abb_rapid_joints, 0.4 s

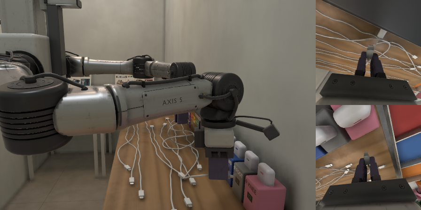R joints 79 63 -76 86 83 -92 37, 558 -460 88, 5 -1 -100, -25 -97 0, 12. L joints 89 5 -89 77 -91 91 -96, 547 -63 93, 0 0 -100, 21 -98 0, 15. Torso joints 272. Base. Camera 392 -934 333, 8 98 -21, 100 -8 1
T_ROB_R: MoveAbsJ [79.3,62.6,-75.9,85.9,82.9,-91.6,37.1], vmax, fine, tool0;
T_ROB_R: g_MoveTo 11.8;
T_ROB_L: MoveAbsJ [88.8,5.1,-88.9,77.0,-91.4,90.7,-96.2], vmax, fine, tool0;
T_ROB_L: g_MoveTo 14.8;
Set_torso [272.3];
Set_base [0.0,0.0,0.0];

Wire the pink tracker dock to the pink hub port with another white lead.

T_ROB_R: MoveAbsJ [77.9,61.5,-76.1,80.0,82.5,-89.3,18.4], vmax, fine, tool0;
T_ROB_R: g_MoveTo 0.0;
T_ROB_L: MoveAbsJ [87.0,-2.4,-90.4,65.9,-92.9,88.6,-111.0], vmax, fine, tool0;
T_ROB_L: g_MoveTo 0.0;
Set_base [0.0,0.1,0.0];
